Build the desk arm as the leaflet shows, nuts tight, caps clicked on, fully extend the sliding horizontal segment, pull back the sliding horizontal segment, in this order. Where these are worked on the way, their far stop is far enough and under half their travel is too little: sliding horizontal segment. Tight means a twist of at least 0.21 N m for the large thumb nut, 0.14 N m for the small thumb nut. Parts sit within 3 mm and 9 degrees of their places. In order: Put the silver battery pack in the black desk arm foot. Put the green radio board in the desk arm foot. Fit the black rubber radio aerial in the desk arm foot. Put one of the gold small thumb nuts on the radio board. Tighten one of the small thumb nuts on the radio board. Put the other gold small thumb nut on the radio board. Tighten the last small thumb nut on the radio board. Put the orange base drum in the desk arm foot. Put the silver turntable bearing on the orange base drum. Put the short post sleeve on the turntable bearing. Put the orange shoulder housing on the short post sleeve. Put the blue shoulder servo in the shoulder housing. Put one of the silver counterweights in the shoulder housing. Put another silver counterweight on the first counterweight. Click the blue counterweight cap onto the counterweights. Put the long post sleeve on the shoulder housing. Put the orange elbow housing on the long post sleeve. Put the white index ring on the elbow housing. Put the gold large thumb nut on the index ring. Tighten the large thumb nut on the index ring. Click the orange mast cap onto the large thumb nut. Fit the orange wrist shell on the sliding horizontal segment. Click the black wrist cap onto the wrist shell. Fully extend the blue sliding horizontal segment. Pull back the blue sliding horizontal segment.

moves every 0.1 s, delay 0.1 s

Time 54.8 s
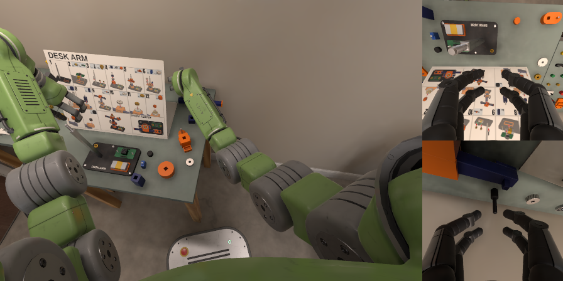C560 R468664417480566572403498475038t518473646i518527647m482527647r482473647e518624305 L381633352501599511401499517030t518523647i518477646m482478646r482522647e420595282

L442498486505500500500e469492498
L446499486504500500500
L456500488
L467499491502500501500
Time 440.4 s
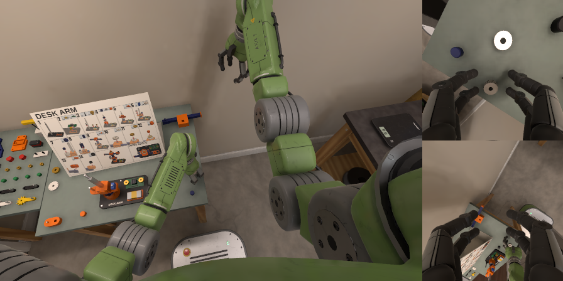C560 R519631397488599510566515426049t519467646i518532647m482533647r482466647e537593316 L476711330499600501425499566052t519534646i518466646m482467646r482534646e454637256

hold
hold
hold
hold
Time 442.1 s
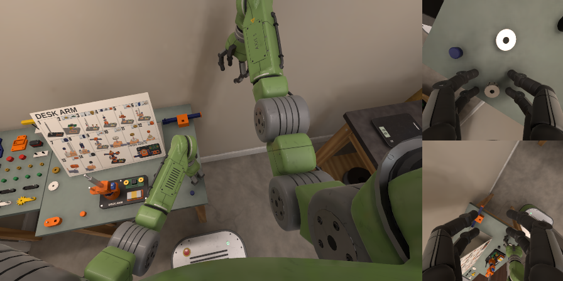C560 R519631397488599510566515426049t519467646i518532647m482533647r482466647e537593316 L477712329499600501425498566046t519531646i518470646m482469646r482531647e454637255

Lt500496500i500505500m500504500r500495500
Lt500496500i500505500m500504500r500495500
Lt500496500i500505500m500504500r500495500
Lt500496500i500505500m500504500r500495500
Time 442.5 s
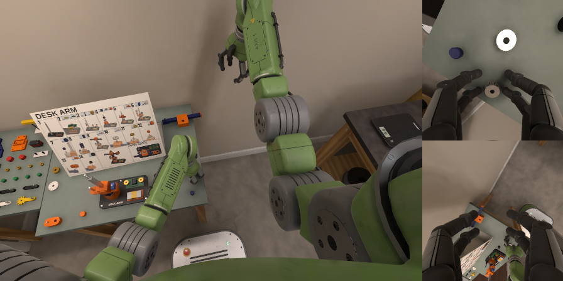C560 R519631397488599510566515426049t519467646i518532647m482533647r482466647e537593316 L477712329499600501425498566035t519526646i518475646m482473646r482525646e454637255

Lt500496500i500504500m500504500r500495500
Lt500496500i500504500m500504500r500495500
Lt500496500i500504500m500504500r500495500
Lt500496500i500504500m500504500r500499500
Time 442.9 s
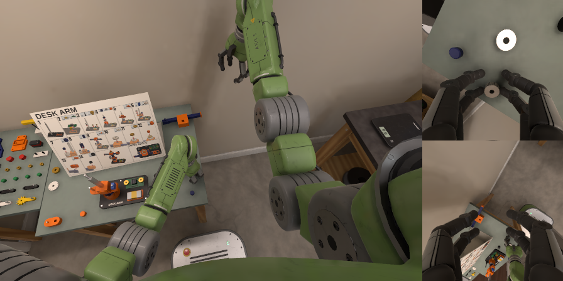C560 R519631397488599510566515426049t519467646i518532647m482533647r482466647e537593316 L477712330499600501425498566025t519521646i518480646m482477646r482521647e454637255

Lt500496500i500504500m500499500r500500499
Lt500496501i500504500r500501500
Lt500496501i500504500
Lt500496500i500504500
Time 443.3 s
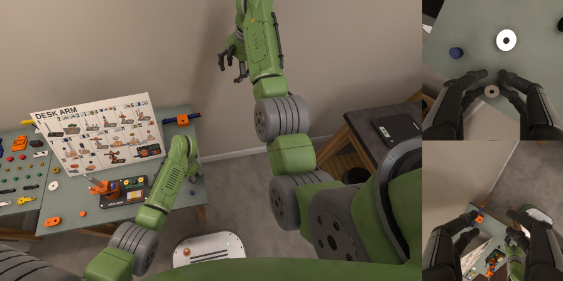C560 R519631397488599510566515426049t519467646i518532647m482533647r482466647e537593316 L477712330499600501425498566015t519516647i518485646m482476647r482522647e454637255

Lt500494500i500504500
Lt500495500i500505500
Lt500495500i500505500
Lt500495500i500505500
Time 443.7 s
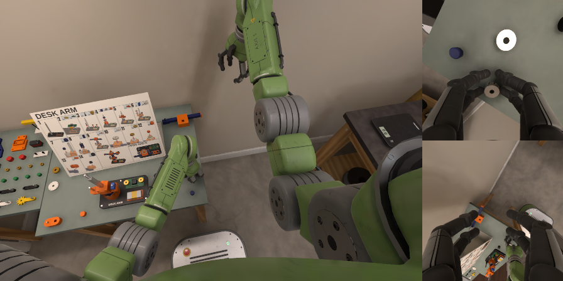C560 R519631397488599510566515426049t519467646i518532647m482533647r482466647e537593316 L477712330499600501425498566004t519510647i518490647m482476646r482522647e454637255

Lt500495500i500505500
Lt500498500i500502500r500499500
Lt500496498i500506497m500508498r500491498
Lt500498499i500504499m500503500r500496499
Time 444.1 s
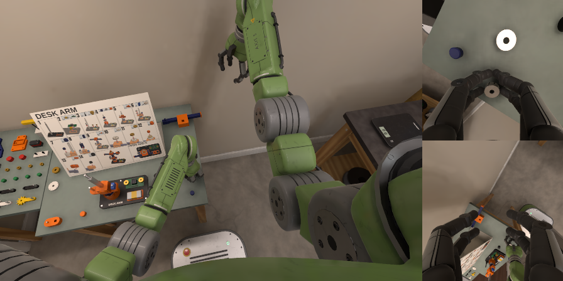C560 R519631397488599510566515426049t519467646i518532647m482533647r482466647e537593316 L477712330499600501425498566000t519506647i518493647m482477646r482520647e454637255

Li500503499m500501500
Lt500493496i500510495m500510497r500490496
Lt500487494i500518491m500518494r500482493
Lt500485492i500521488m500521492r500478491
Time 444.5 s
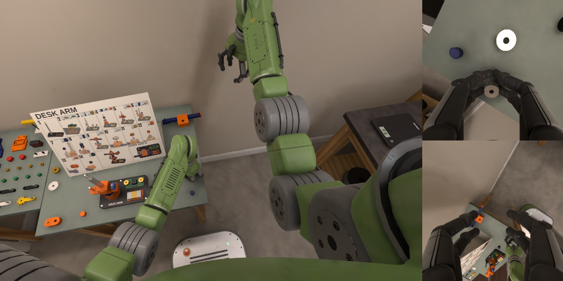C560 R519631397488599510566515426049t519467646i518532647m482533647r482466647e537593316 L477712329499600501425498566000t519505646i518494646m482478646r482519646e454637255

Li500521489r500479492
hold
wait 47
L493492498500506501500
L485485497500511502500
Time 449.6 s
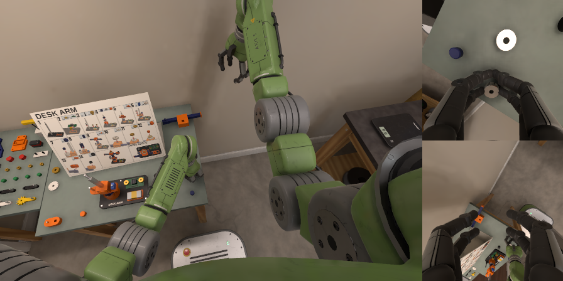C560 R519631397488599510566515426049t519467646i518532647m482533647r482466647e537593316 L477712329499600501425498567000t519504646i518494646m482478646r482518646e454637255

L476478500501513503500
L469474503500513503500
L463470508500511502500
L460468510500509502500
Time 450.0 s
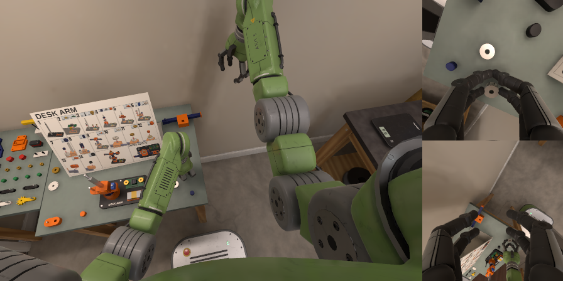C560 R519631397488599510566515426049t519467646i518532647m482533647r482466647e537593316 L466702330496600502439496579000t519504646i518494646m482478646r482518646e452635253

L460468512500508501500
L461467512499508501500
L461466512499507501500
L460465512500507501500
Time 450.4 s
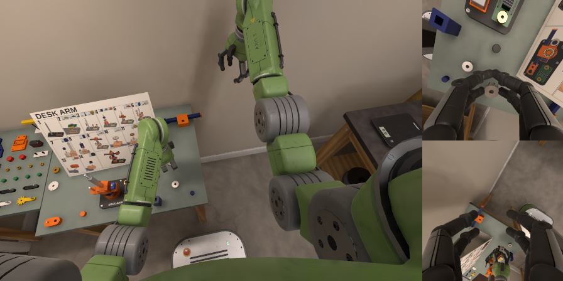C560 R519631397488599510566515426049t519467646i518532647m482533647r482466647e537593316 L451689335496600503449496586000t519504646i518494646m482478646r482518646e449630256

L459465511500507501500
L458466509499508501500
L458471504498510501500
L457476499498511501500
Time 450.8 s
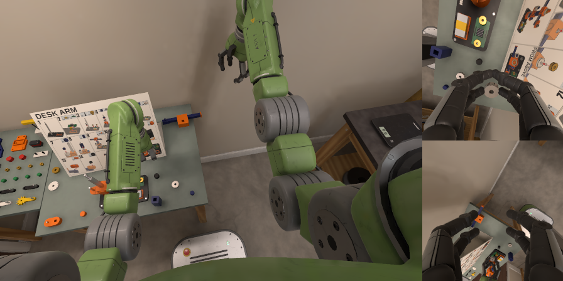C560 R519631397488599510566515426049t519467646i518532647m482533647r482466647e537593316 L434676339496600502458496591000t519504646i518494646m482478646r482518646e445624262

L455483492498512500500
L454489487497513500500
L454495483497513499500
L454498482498512499500
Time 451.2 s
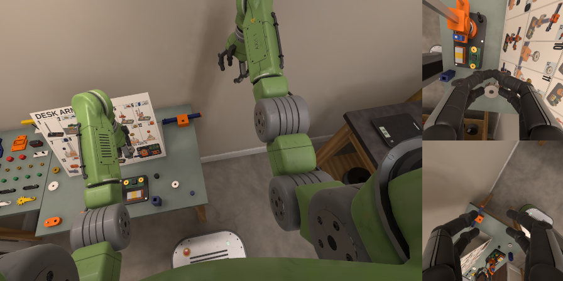C560 R519631396488599510566515426049t519467646i518532647m482533647r482466647e537593316 L416670336496600500475499597000t519504646i518494646m482478646r482518646e440620263

L453500482499509499500
L452501483499506500500
L451503483500502500500
L452504482501498499500
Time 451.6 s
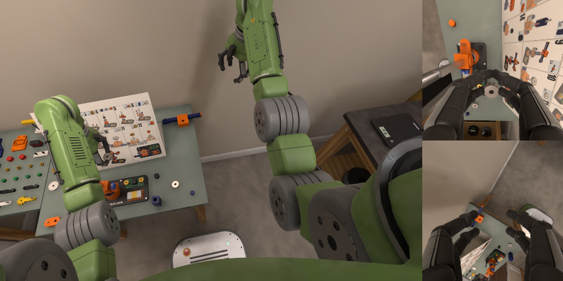C560 R519631397488599510566515426049t519467646i518532647m482533647r482466647e537593316 L396670329498600498486501599000t519504646i518494646m482478646r482518646e433618263

L457508476502495499500
L466512470502493500500
L483517463501491500500
L500517460501491500500
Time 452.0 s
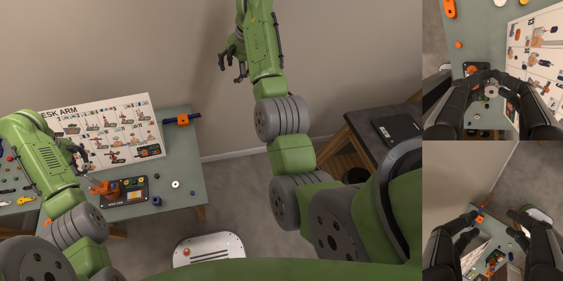C560 R519631396488599510566515426049t519467646i518532647m482533647r482466647e537593316 L380675319500600501479499598000t519504646i518494646m482478646r482518646e430620258

L511516463500492500500
L513513471500494501500
L509507485
L504503494
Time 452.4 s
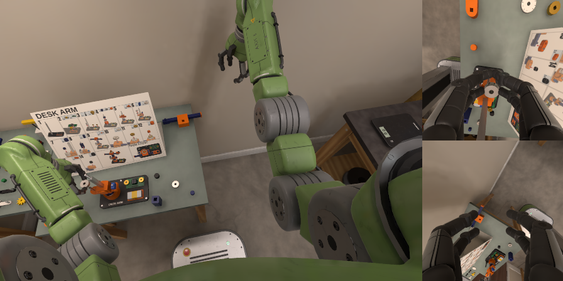C560 R519631397488599510566515426049t519467646i518532647m482533647r482466647e537593317 L383681306500600502469498595000t519504646i518494646m482478646r482518646e437625250

hold
hold
hold
hold
